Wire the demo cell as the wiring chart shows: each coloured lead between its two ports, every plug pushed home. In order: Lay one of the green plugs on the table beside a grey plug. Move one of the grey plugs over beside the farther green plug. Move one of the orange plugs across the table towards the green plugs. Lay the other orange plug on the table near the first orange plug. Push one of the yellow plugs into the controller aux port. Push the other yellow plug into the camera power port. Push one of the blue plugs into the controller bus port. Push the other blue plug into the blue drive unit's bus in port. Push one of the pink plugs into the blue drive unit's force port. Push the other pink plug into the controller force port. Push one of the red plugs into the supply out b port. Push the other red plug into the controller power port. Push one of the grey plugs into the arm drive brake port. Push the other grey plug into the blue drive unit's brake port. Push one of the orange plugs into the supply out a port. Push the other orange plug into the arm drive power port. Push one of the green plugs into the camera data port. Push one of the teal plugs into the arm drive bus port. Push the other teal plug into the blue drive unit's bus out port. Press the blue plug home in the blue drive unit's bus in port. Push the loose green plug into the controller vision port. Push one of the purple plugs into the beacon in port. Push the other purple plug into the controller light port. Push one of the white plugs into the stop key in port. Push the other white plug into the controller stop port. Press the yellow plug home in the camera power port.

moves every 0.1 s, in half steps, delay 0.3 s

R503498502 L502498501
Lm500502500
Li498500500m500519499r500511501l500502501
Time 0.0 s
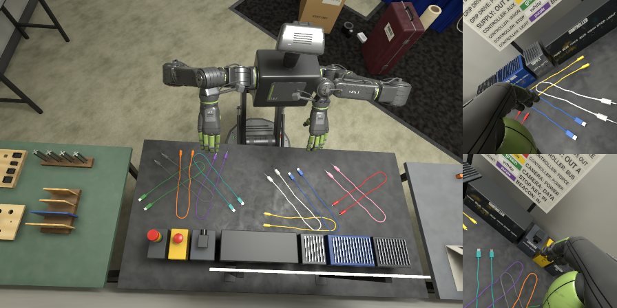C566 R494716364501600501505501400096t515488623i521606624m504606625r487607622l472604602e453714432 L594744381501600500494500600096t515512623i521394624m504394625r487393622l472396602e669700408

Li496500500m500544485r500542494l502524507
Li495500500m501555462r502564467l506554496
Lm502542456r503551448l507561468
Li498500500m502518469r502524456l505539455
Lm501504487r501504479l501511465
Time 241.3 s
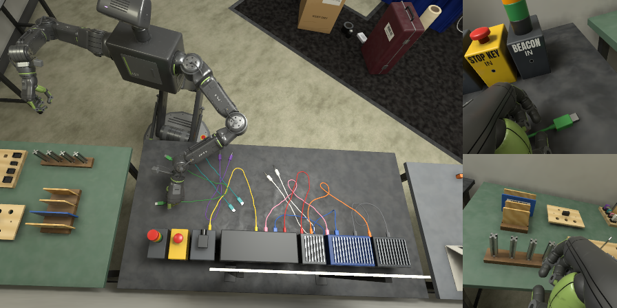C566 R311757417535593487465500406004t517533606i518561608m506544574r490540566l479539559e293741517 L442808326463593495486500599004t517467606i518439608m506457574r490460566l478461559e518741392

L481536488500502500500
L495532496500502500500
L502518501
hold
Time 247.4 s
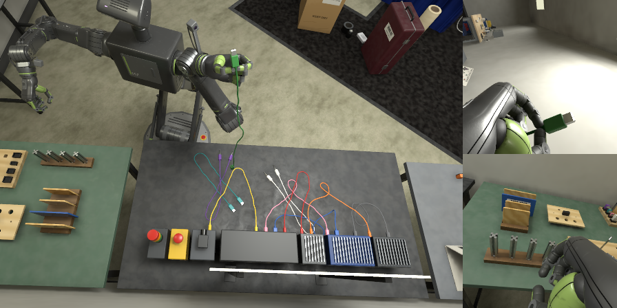C566 R311757417535593487465500406004t517533606i518561608m506544574r490540566l479539559e293740517 L510622362516444419402500480000t517463606i519448608m506455563r490457556l478458551e509717385

Lt501495498i501504498
hold
hold
Li501505497
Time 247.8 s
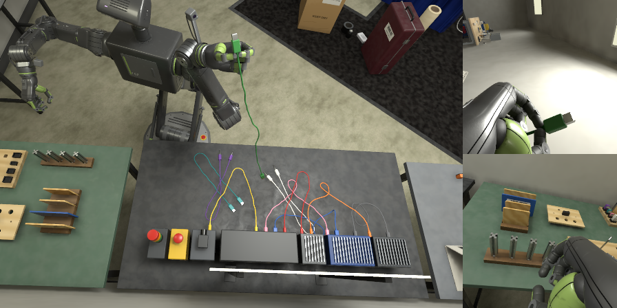C566 R311757417535593487465500406004t517533606i518561608m506544574r490540566l479539559e293740517 L510615364517441421402500479000t517463606i519448608m506455563r490457556l478458551e507713385

hold
hold
L502498501500498500500
hold
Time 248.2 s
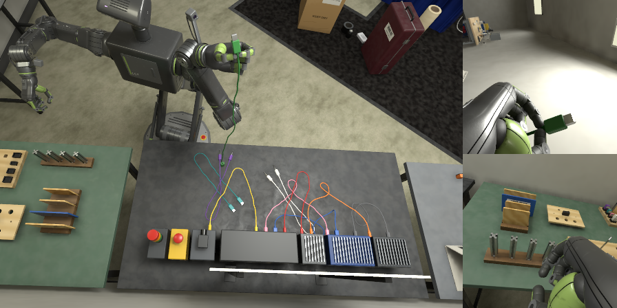C566 R311757417535593487465500406004t517533606i518561608m506544574r490540566l479539559e293740517 L510615364517441421402500479000t517463607i519448608m506455563r490457556l478458551e507713385

hold
hold
hold
hold
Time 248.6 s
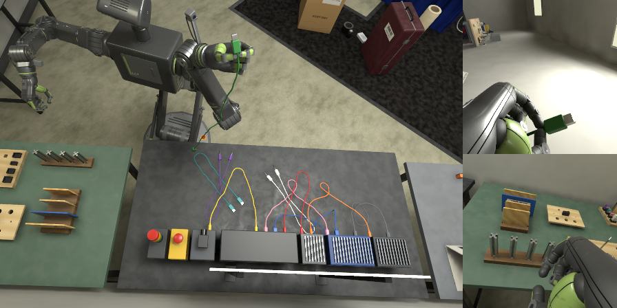C566 R311757417535593487465500406004t517533606i518561608m506544574r490540566l479539559e293740517 L510615364518441421402500478000t517463607i519448608m506455563r490457556l478458551e507713385

hold
hold
hold
hold
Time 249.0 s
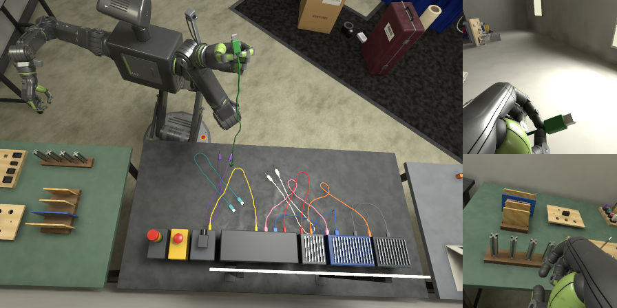C566 R311757417535593487465500406004t517533606i518561608m506544574r490540566l479539559e293740517 L510615364518441421402500478000t517463607i519448608m506455563r490457556l478458551e507713385

hold
hold
hold
hold
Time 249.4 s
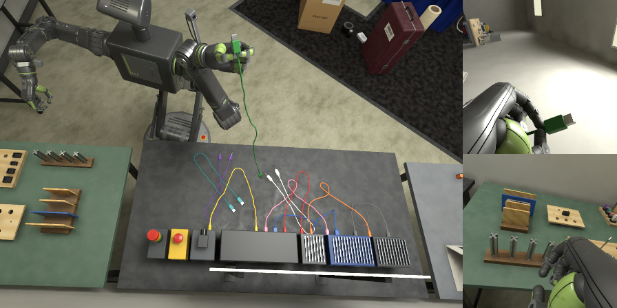C566 R311757417535593487465500406004t517533606i518561608m506544574r490540566l479539559e293740517 L510615364518441421402500478000t517463607i519448608m506455563r490457556l478458551e507713385

hold
hold
L494500501502502501500
L484502501503506500500
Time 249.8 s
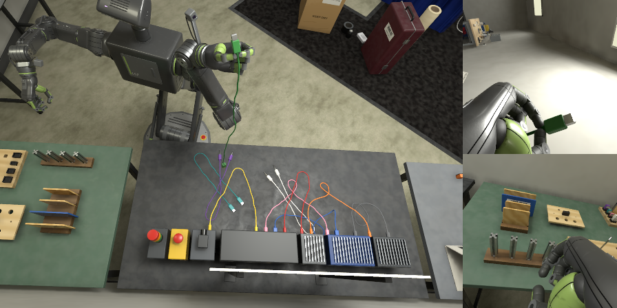C566 R311757417535593487465500406004t517533606i518561608m506544574r490540566l479539559e293740517 L510615364518441421402500478000t517463607i519448608m506455563r490457556l478458551e507713385

L471502498504510501500
L462504496509512502500
L446506494512514501500
L433508491512518501500e461482488
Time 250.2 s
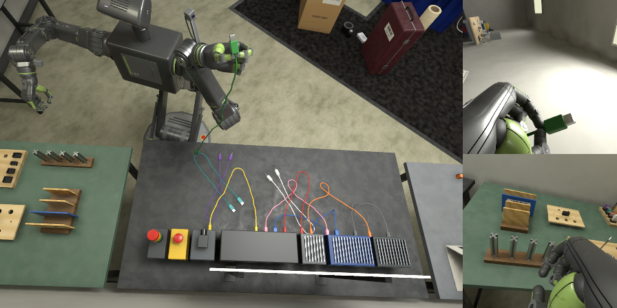C566 R311757417535593487465500406004t517533606i518561608m506544574r490540566l479539559e293740517 L508616364516442420402500480000t517463607i519448608m506455563r490457556l478458551e506712385

L420510489514522501500e454480487
L411512487517526501500e444476487
L400512485521528499500e434476487
L391514484522532497500e427476489
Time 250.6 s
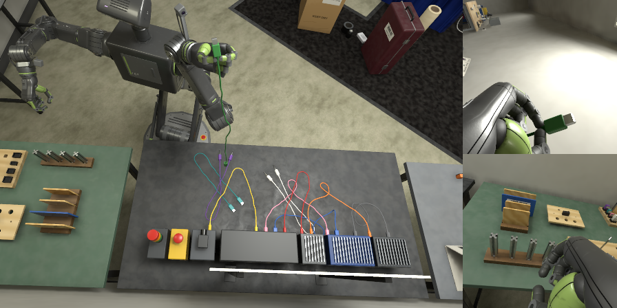C566 R311757417535593487465500406004t517533606i518561608m506544574r490540566l479539559e293740517 L497618362508448415400500491000t517463607i519448608m506455563r490457556l478458551e498709382

L384516483522534497500e426480491
L384520483524534496500e428484495
L387528483523534493500e430494496
L395538485522534492500t502493497e438508495
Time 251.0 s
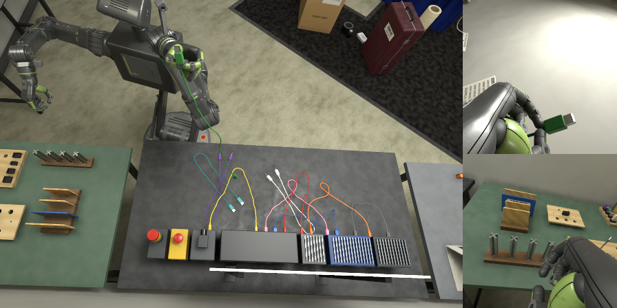C566 R310757417535593487465500406004t517533606i518561608m506544574r490540566l479539559e293740517 L474621358489461408401500512000t517463607i519448608m506455563r490457556l478458551e485705379

L421562487522534492500t502494497e453536489
L455588486520534490500e441574485
L500602474521534489500t501493496i501506496e464600482
L534606460520534488500t501492496i501507496
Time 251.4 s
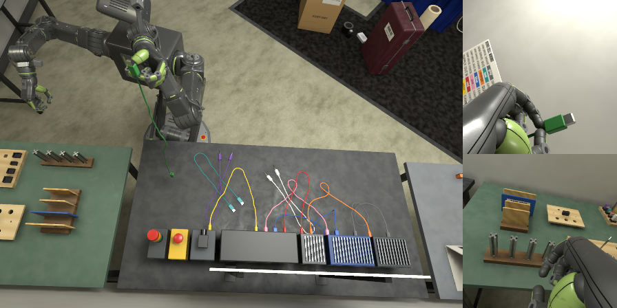C566 R310757417535593487465500406004t517533606i518561608m506544574r490540566l479539559e293740517 L448628354464478409407501537000t517463607i519448608m506455563r490457556l478458551e470703378

L554602453518534486500t502491495i502508495
L558598451518534486500t502490495i502509495
L558592451517534485500t502489494i502509494
L558592449515534484500
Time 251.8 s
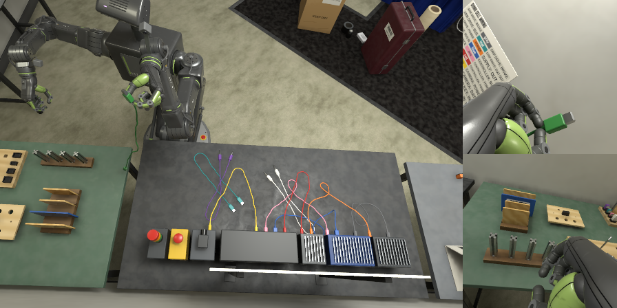C566 R310757417535593487465500406004t517533606i518561608m506544574r490540566l479539559e293740517 L444650349441495420419500559000t517463607i519448608m506455563r490457556l478458551e464722375

L557592446514534483500i502509494
L560592445512534481500e573566524
L563592445512534481500e586556529
L562592447510532480500e563542526
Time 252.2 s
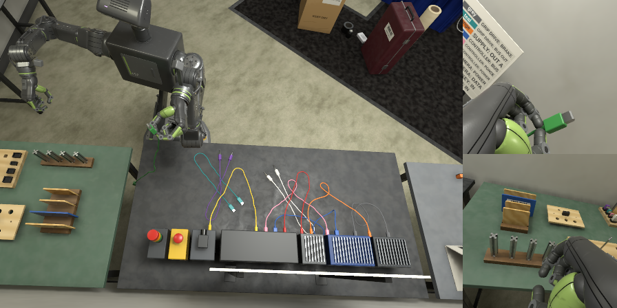C566 R310757417535593487465500406004t517533606i518561608m506544574r490540566l479539559e293740517 L455672338423513438437500578000t517463607i519448608m506455563r490457556l478458551e474741376

L559592447509532479500e546530523
L557592446507534478500
L557590446504532478500
L555590446504532478500
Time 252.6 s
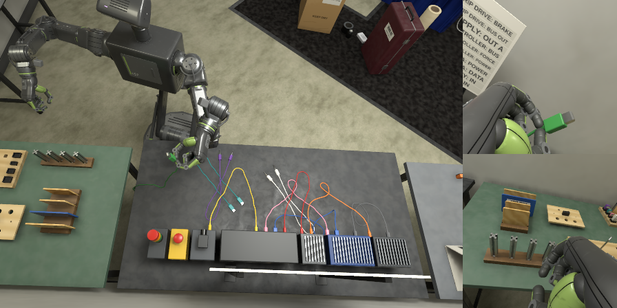C566 R311757417535593487465500406004t517533606i518561608m506544574r490540566l479539559e293740517 L467693326413530461459500591000t517463607i520448608m506455563r490457556l478458551e488753381

L552586449502530478500
L550580452500528480500
L543572458500526480500
L537562463499522482500
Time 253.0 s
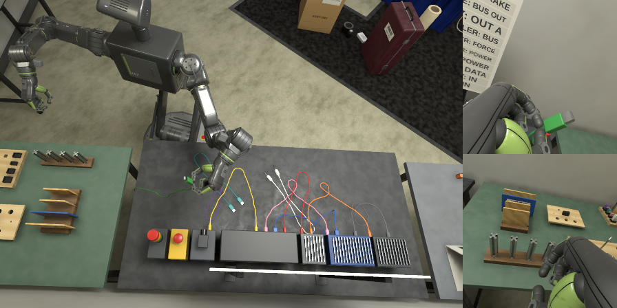C566 R311757417535593487465500406004t517533606i518561608m506544574r490540566l479539559e293740517 L479714315412546486484500599000t517463607i520448608m506455563r490457556l478458551e497754385

L530550468497518485500
L524540476497514488500
L514522488
L506504499501502496500
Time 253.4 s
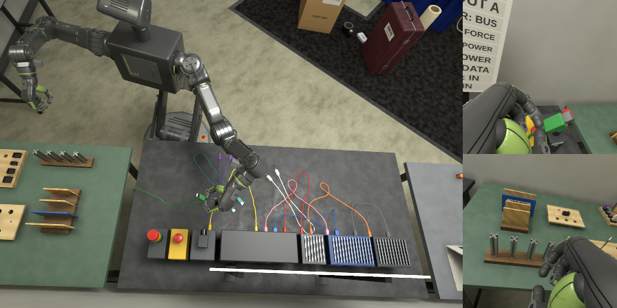C566 R311757417535593487465500406004t517533606i518561608m506544574r490540566l479539559e293740517 L489731306418557504505500600000t517462607i520448608m506455563r490457556l478458551e503746384

Lt501491495i501508495
Lt501494497i500505497
Lt501495497
hold
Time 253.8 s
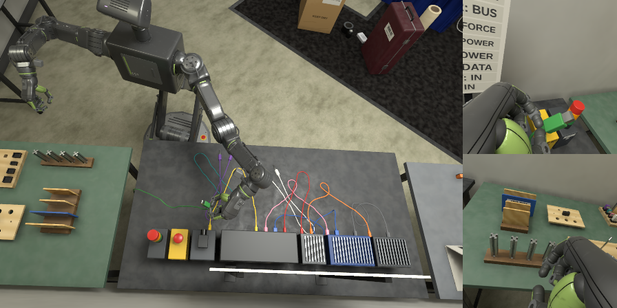C566 R311757417535593487465500406004t517533606i518561608m506544574r490540566l479539559e293740517 L493737303422562509512500599000t517462607i520448608m506455563r490457556l478458551e504739383

L499498502t502495498i501504498m500500501
L498498503r500500501l500500501
hold
hold
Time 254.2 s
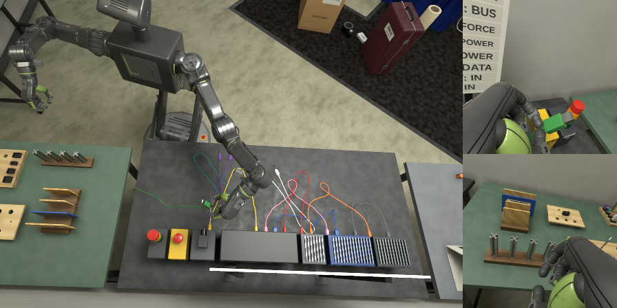C566 R311757417535593487465500406004t517533606i518561608m506544574r490540566l479539559e293740517 L493737303422562509512500599000t516463607i519448608m506455563r490457556l478458551e504738383

hold
hold
hold
hold
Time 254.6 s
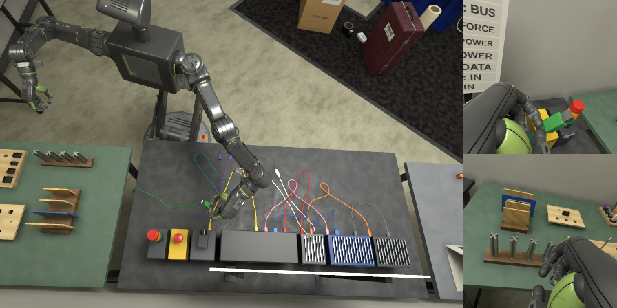C566 R311757417535593487465500406004t517533606i518561608m506544574r490540566l479539559e293740517 L493737303422562509512499599000t517463607i519448608m506455564r490457557l478458552e504739383

L498514506498484496500
L496532512499470492500
L491548518501458488500t501494497i501505497r500500499
L488554521503450487500t501493496i501506496m500500499l500500499
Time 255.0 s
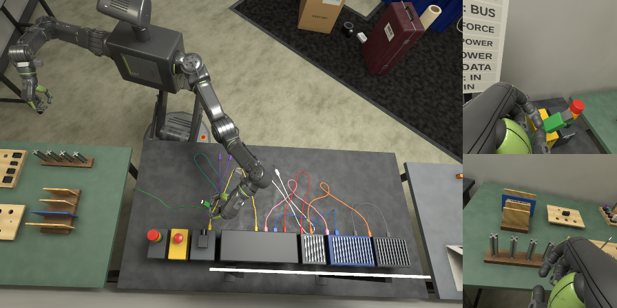C566 R311757417535593487465500406004t517533606i518561608m506544574r490540566l479539559e293740517 L493737303422562509512499599000t517463607i519448608m506455564r490457557l478458552e504739383

L484566523505444484500t501492496i501507495e485604549
L483570525506440482500t502491495i502508495e478592551
L482572526509436482500t502490495i502509494e473578548
L480574525511436483500t502489494
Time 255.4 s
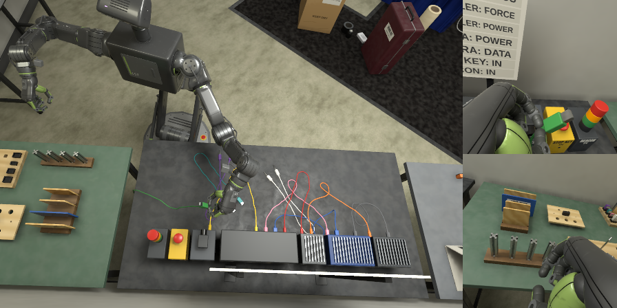C566 R311757417535593487465500406004t517533606i518561608m506544574r490540566l479539559e293740517 L491747305429569487482500598000t517463607i519448608m506455564r490457557l478458552e504762391

L480574522514436485500
L481574521517434485500i501510494r499499499
L482576519518434486500
L482578516519434489500
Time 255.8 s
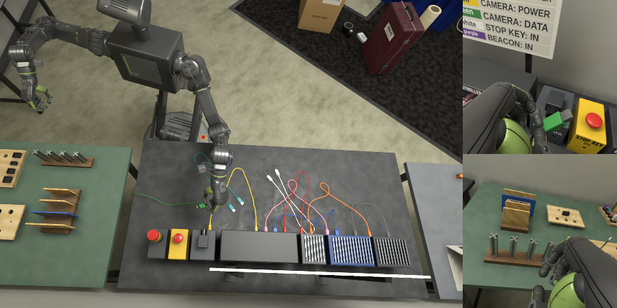C566 R311757417535593487465500406004t517533606i518561608m506544574r490540566l479539559e293740517 L488763309451578462439500579000t517462607i520448608m506455563r490458556l478458551e498780402

L481576511520436490500
L482572506521438493500
L486564502519444495500
L490552497515454497500
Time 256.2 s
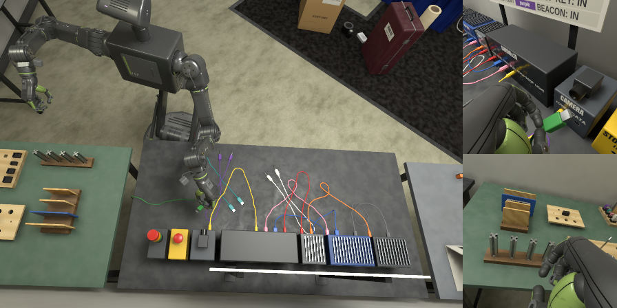C566 R310757417535593487465500406004t517533606i518561608m506544574r490540566l479539559e293740517 L485780313479586454409499540000t517462607i520448608m506455563r490457556l478458551e487786404

L493548489511470499500t502491495i501509494
L496548479506486499500t502492496i501507495
L501534483
L501514493i501508495
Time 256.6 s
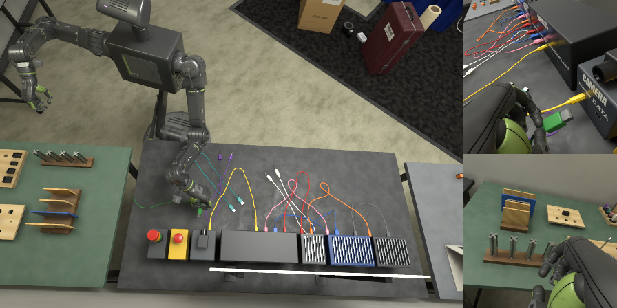C566 R310757417535593487465500406004t517533606i518561608m506544574r490540566l479539559e293740517 L483794313500592460400500500000t517462607i520448608m506455563r489457556l478458551e474784399

Lt501491495
Lt501494497i496504497
Lt501495497i495503498
hold
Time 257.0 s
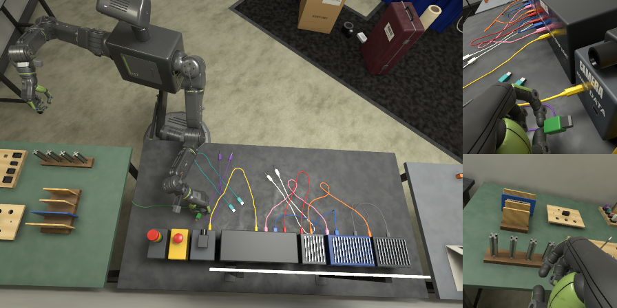C566 R310757417535593487465500406004t517533606i518561608m506544574r490540566l479539559e293740517 L482802310503593463400501493000t517462607i524449608m506455563r489457556l478458551e471783397

Lr500500501
L504500501i501505497m500500501
hold
L504498501
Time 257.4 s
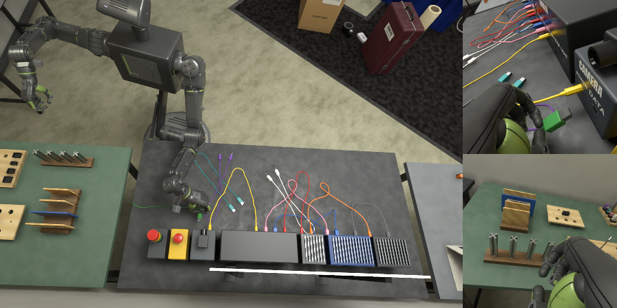C566 R310757417535593487465500406004t517533606i518561608m506544574r490540566l479539559e293740517 L482802310503593463400500494000t516462607i519448608m506455563r489457556l478458551e471783397

hold
hold
hold
hold
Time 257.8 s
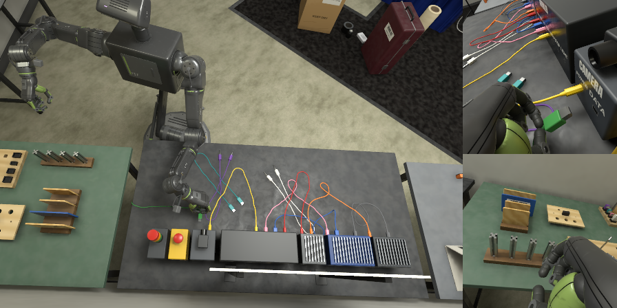C566 R310757417535593487465500406004t517533606i518561608m506544574r490540566l479539559e293740517 L482802310503593463400500494000t517462607i520448608m506455564r490457557l478458551e471783397

hold
hold
hold
hold
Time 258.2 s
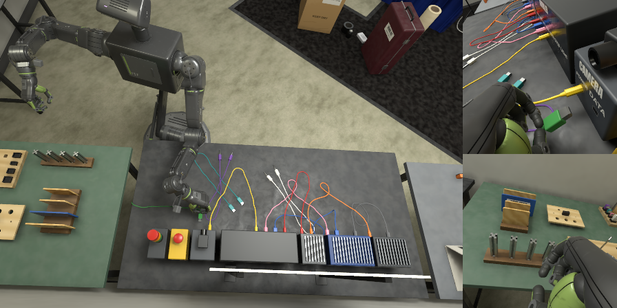C566 R310757417535593487465500406004t517533606i518561608m506544574r490540566l479539559e293740517 L482802310503593463400500494000t517462607i520448608m506455564r490457557l478458551e471783397

hold
hold
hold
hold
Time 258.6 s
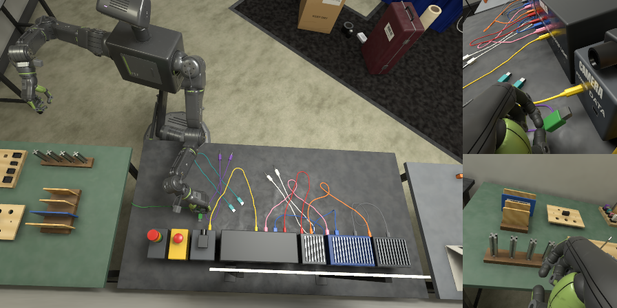C566 R310757417535593487465500406004t517533606i518561608m506544574r490540566l479539559e293740517 L482802310503593463400500494000t517462607i520448608m506455564r490457557l478458551e471783397

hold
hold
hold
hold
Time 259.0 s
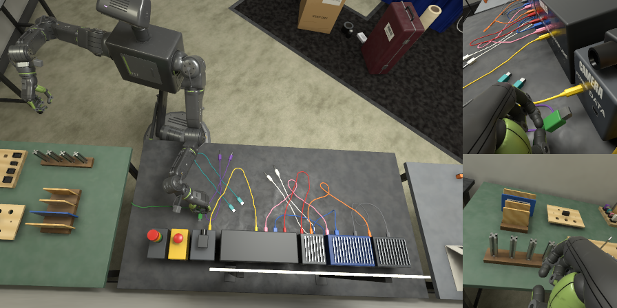C566 R310757417535593487465500406004t517533606i518561608m506544574r490540566l479539559e293740517 L482802310503593463400500494000t517462607i520448608m506455564r490457557l478458551e471783397

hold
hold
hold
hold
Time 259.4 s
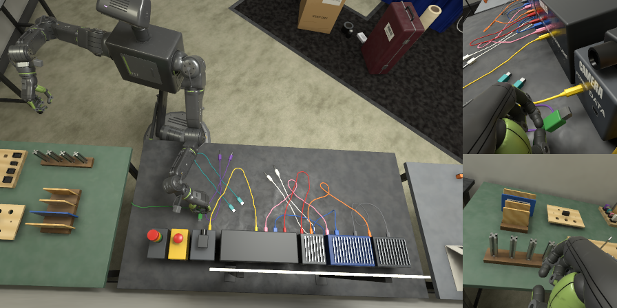C566 R310757417535593487465500406004t517533606i518561608m506544574r490540566l479539559e293740517 L482802310503593463400500494000t517462607i520448608m506455564r490457557l478458551e471783397

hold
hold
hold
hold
